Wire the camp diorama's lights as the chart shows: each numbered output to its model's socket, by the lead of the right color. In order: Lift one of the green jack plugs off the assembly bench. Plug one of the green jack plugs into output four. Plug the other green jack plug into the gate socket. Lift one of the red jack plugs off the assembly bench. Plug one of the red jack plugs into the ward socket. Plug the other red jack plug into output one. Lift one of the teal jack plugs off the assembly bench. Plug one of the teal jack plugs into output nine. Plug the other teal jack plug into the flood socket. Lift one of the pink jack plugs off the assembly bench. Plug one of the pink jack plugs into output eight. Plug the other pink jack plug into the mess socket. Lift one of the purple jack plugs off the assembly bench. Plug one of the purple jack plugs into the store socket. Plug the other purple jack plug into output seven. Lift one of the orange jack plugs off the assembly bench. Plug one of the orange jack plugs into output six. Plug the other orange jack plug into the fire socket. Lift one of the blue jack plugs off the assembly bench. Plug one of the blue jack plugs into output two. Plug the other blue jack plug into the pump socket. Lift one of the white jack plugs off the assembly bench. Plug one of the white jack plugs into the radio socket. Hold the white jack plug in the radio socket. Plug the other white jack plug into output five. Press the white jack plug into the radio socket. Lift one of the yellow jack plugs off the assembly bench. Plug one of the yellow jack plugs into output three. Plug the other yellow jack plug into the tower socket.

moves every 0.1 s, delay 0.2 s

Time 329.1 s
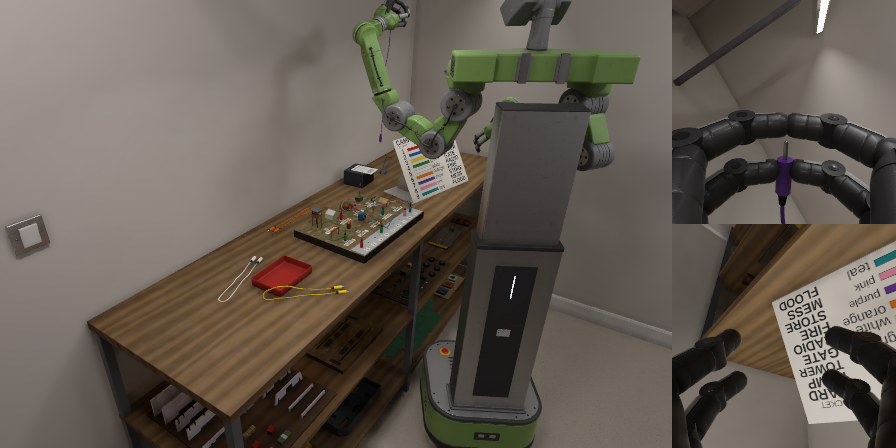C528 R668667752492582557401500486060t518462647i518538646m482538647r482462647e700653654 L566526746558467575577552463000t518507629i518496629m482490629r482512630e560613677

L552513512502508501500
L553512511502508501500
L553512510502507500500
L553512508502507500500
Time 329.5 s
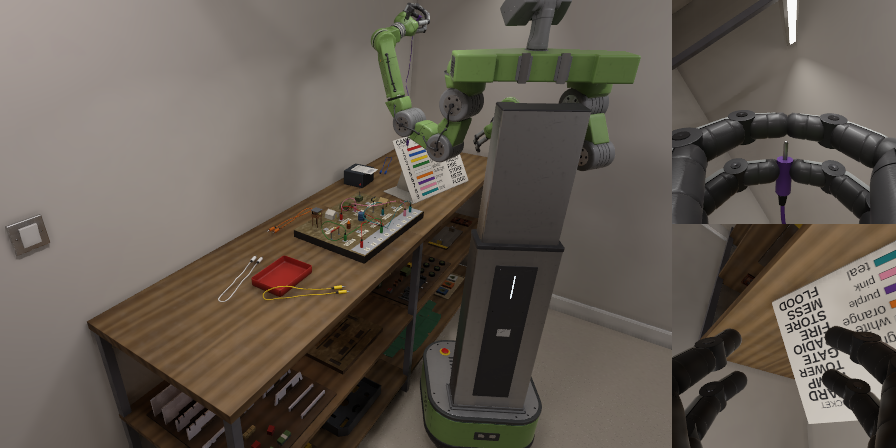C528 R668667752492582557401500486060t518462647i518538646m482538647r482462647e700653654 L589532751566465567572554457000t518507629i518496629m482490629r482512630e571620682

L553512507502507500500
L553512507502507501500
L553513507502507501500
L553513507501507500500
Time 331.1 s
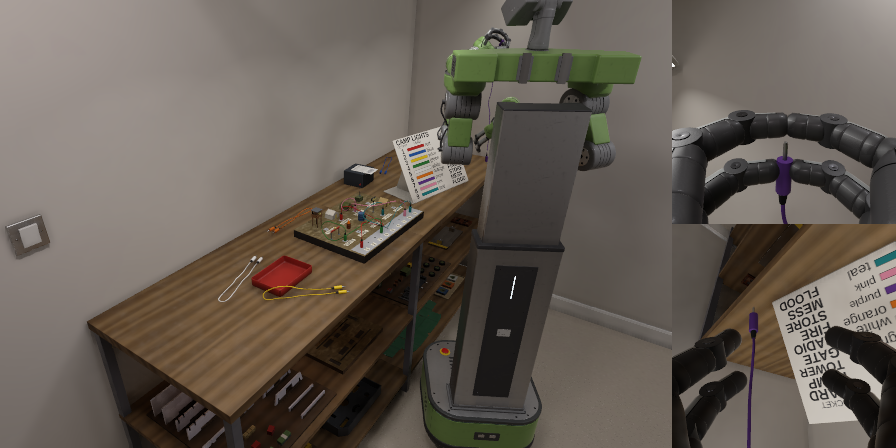C528 R669667752492582557401500486060t518462647i518538646m482538647r482462647e700653654 L674555760584465541553561441000t518507629i518496629m482490629r482512630e614638688

hold
hold
L499499499
R501499500
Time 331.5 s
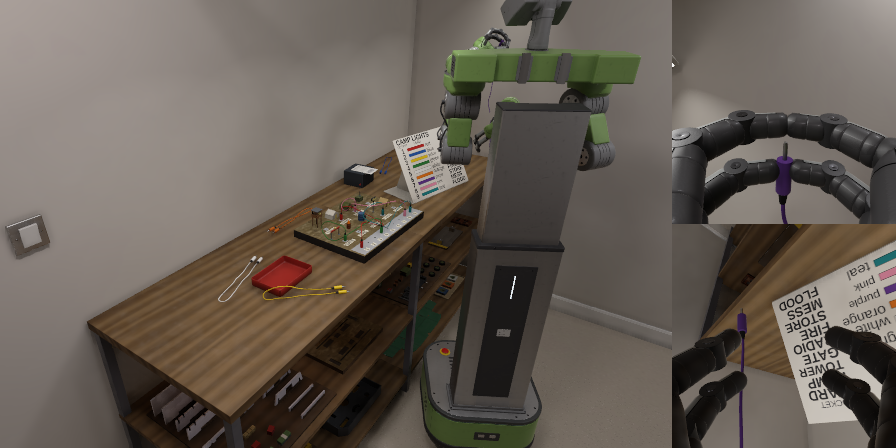C528 R668667752492582557401500486060t518462647i518538646m482538647r482462647e700653654 L673555760585465541553561441000t518507629i518496629m482490629r482512630e614638688

L499500498
hold
hold
hold
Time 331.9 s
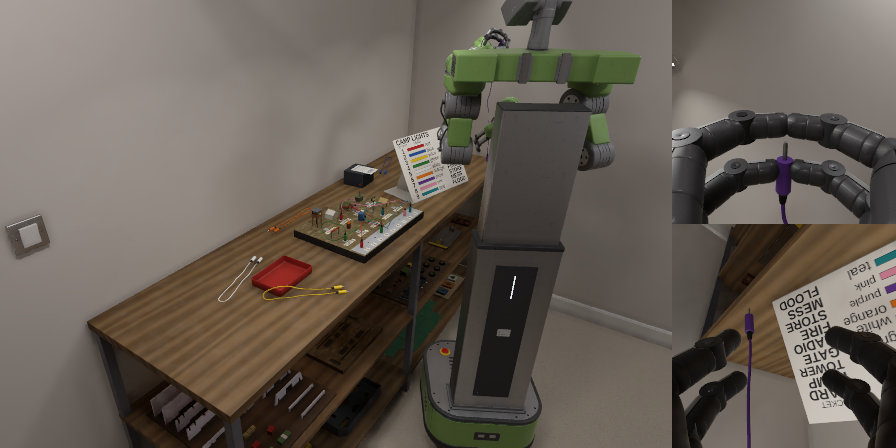C528 R669667753492582557401500486060t518462647i518538646m482538647r482462647e700653654 L673555760585465541553561441000t518507629i518496629m482490629r482512630e614638688

hold
B500500502
B499501510
B497501521
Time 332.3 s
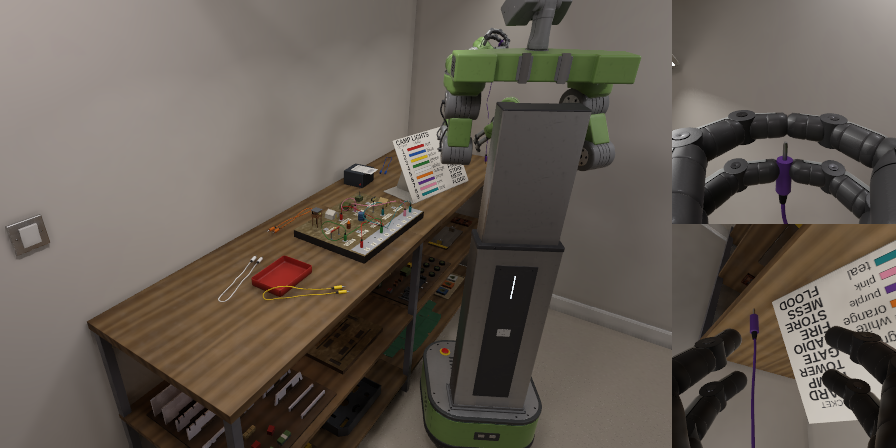C528 R668667753492582557401500486060t518462647i518538646m482538647r482462647e699653654 L673555760585465541553561441000t518507629i518496629m482490629r482512630e614638688

B495501532
B494502542
B493503552
B492503560
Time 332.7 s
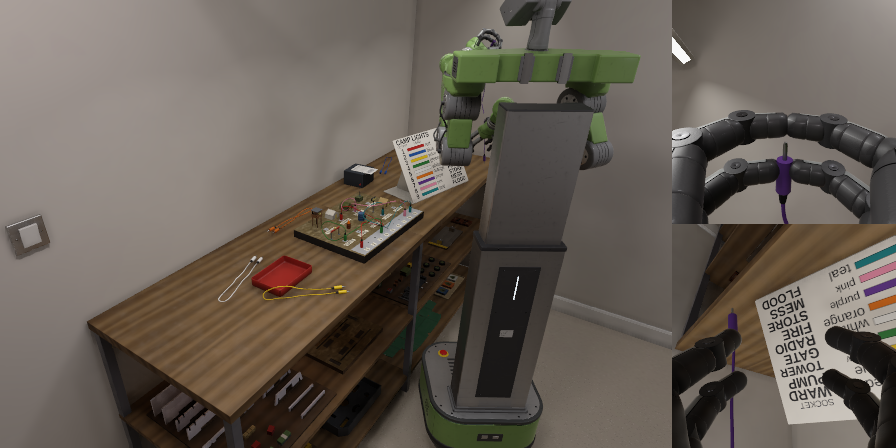C528 R659667752488582556402500479060t518462647i518538646m482538647r482462647e697653655 L663555760581465547557561445000t518507629i518496629m482490629r482512630e610638684

R499500499 B491503567
L500499499 B491503573
B490503577
B489503579
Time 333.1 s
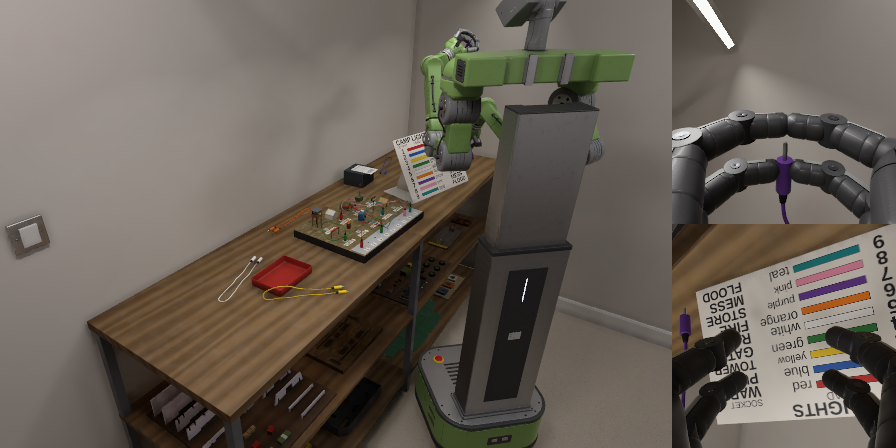C528 R633667747478582553408500461060t518462647i518538646m482538647r482462647e689653659 L635555755571465561567561457000t518507629i518496629m482490629r482512630e598638672

B489503579
B490504579
B490504578
B490503573
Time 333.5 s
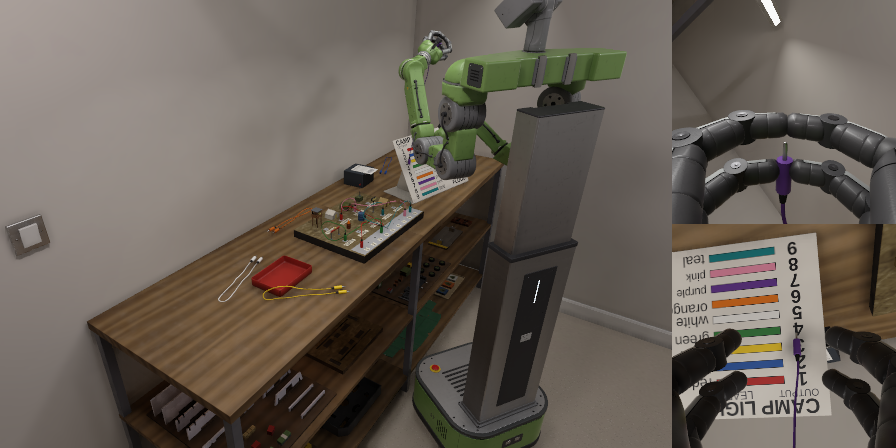C528 R603667733466582547420500441060t518462647i518538646m482538647r482462647e678653661 L603555742555465576575561474000t518507629i518496629m482490629r482512630e586638653

B491503567
B492503560
B493502553
B494502544
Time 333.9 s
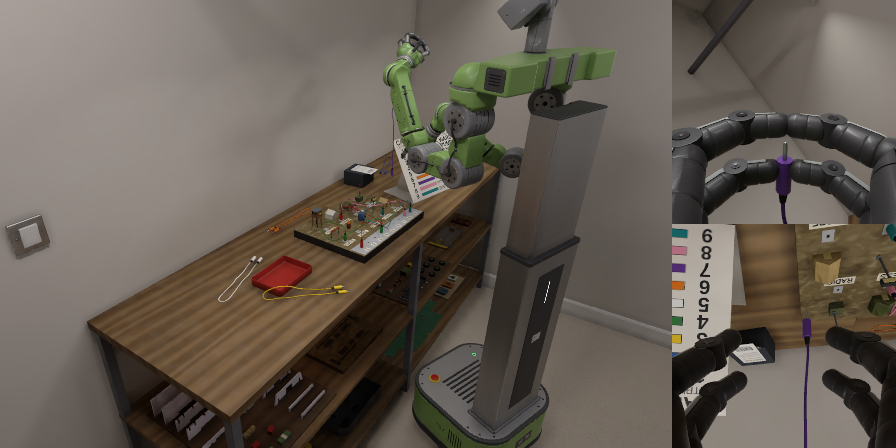C528 R578667715457582538434500425060t518462647i518538646m482538647r482462647e667653661 L577555724538465586579561490000t518507629i518496629m482490629r482512630e580638633

B496502534
B497501523
B498500511
hold
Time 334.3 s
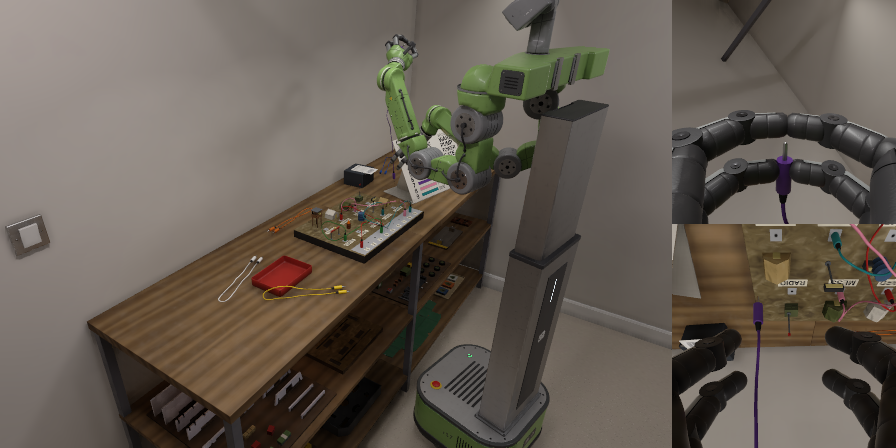C528 R567667703452582533444500417060t518462647i518538646m482538647r482462647e661653660 L564555711527465590579561500000t518507629i518496629m482490629r482512630e578638620

hold
B500500500
hold
hold
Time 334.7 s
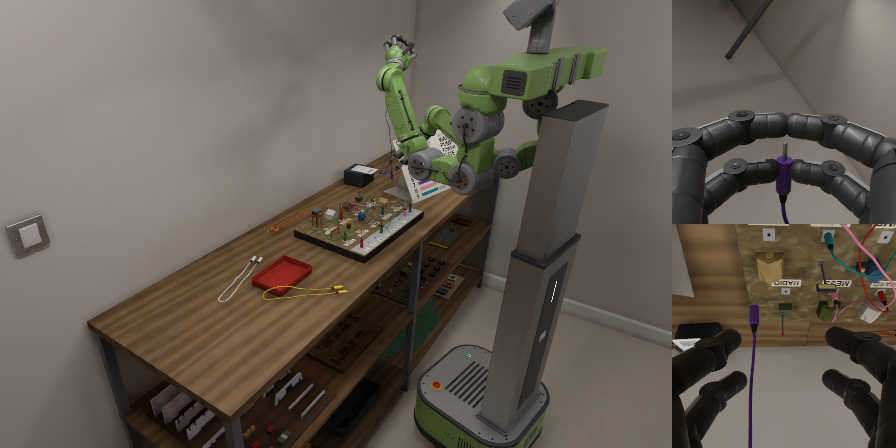C528 R566667702452582532445500417060t518462647i518538646m482538647r482462647e660653660 L563555711526465590579561501000t518507629i518496629m482490629r482512630e578638618

hold
hold
hold
hold
